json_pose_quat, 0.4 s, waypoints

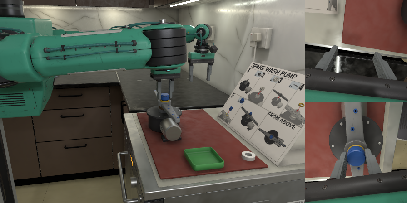R 572 -1 147, 0 0 -100, -100 -7 0, 37. L 776 118 184, 0 0 -100, -100 5 0, 75. Base. Camera 298 -899 425, 23 92 -31, 97 -24 1
{"right": {"position": [0.572, -0.001, 0.147], "rotation": [0.000, 0.732, -0.681, -0.002], "gripper": 0.037}, "left": {"position": [0.776, 0.118, 0.184], "rotation": [0.001, -0.691, 0.723, 0.000], "gripper": 0.075}, "base": [0.000, 0.000, 0.000]}

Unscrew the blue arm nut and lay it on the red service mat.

{"right": {"position": [0.573, -0.001, 0.147], "rotation": [0.001, 0.940, -0.342, -0.002], "gripper": 0.027}}
